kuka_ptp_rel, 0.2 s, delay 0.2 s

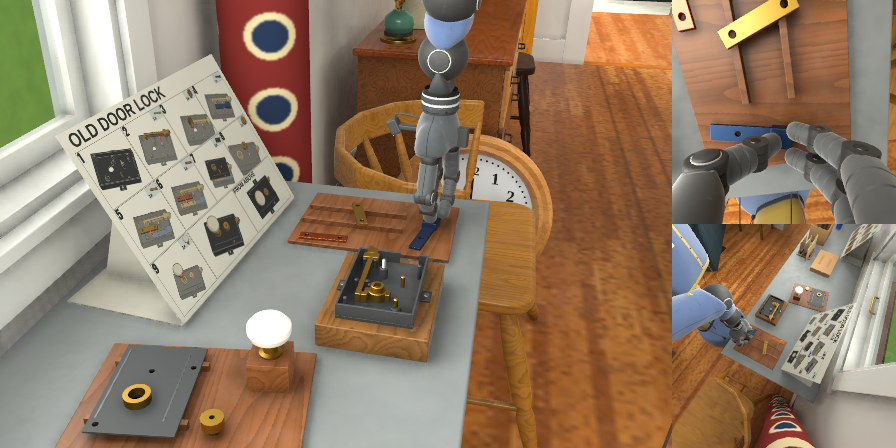R joints 121 58 -129 132 -71 4 -83, 552 -341 42, 0 0 -100, -47 -89 0, 4, tips 0 -14 177, 15 12 178, -15 12 178. Torso joints 580. Base. Camera 760 706 580, -4 -88 -47, -100 4 0

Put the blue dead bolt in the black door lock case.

PTP_REL {A1 0.83, A2 0.19, A3 0.56, A4 0.21, A5 -0.77, A6 1.02, A7 0.13}
GRIP(0.0)
